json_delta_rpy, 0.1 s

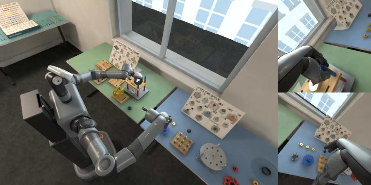R 539 -360 305, 0 0 -100, 100 0 0, 96, tips 17 -13 122, 29 106 123, 6 107 125, -18 107 121. L 640 99 217, -1 -1 -100, -97 23 0, 10, tips 17 -31 123, 25 -60 125, 6 -55 125, -14 -43 56. Base. Camera 140 -670 1207, 35 52 -78, 85 -52 3

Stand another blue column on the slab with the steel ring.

{"left": {"grip": 0.16, "thumb": {"thumb_x": 0.0, "thumb_y": 2.5, "thumb_z": 0.1}, "index": {"index_x": 0.6, "index_y": -2.6, "index_z": 0.1}, "middle": {"middle_x": 0.0, "middle_y": -3.4, "middle_z": 0.1}, "ring": {"ring_x": 0.0, "ring_y": 0.6, "ring_z": 1.0}}}
